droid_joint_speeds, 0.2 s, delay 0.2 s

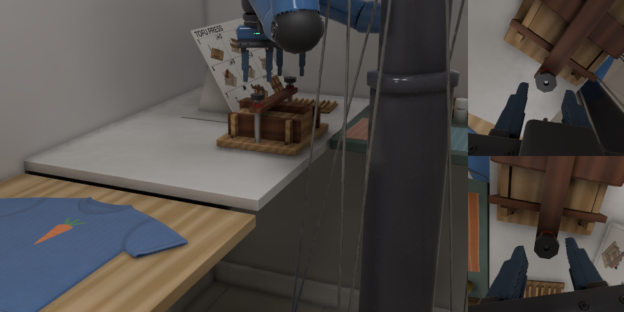R joints -38 9 98 0 -108 63, 402 36 164, 0 0 -100, 42 91 0, 50. L joints -7 -30 139 0 -109 -15, 243 197 192, 0 0 -100, -37 -93 0, 46. Torso joints 845. Base. Camera -1214 757 506, 90 -31 -32, -33 -94 -1

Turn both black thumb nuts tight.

[0.00, 0.01, -0.01, 0.00, -0.01, -1.55, 0.47, 0.00, 0.01, -0.02, 0.00, 0.01, 1.21, 0.47, 0.000, 0.000, 0.000, 0.00]
